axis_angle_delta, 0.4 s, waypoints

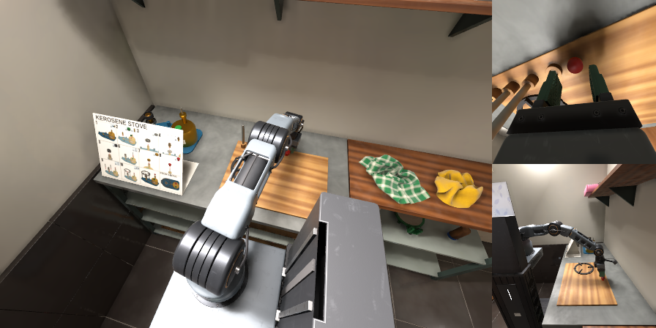R -57 -632 77, -3 -17 -99, -98 20 0, 48. Base. Head -75 52. Camera -41 94 836, 16 -59 -79, -97 -26 0

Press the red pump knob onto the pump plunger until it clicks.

position: -0.1 0.0 -0.4; rotation: -0.93 0.36 0.03 0.1; gripper: 4.8
base: 0.0 0.0 0.0
head: 0.1 0.0
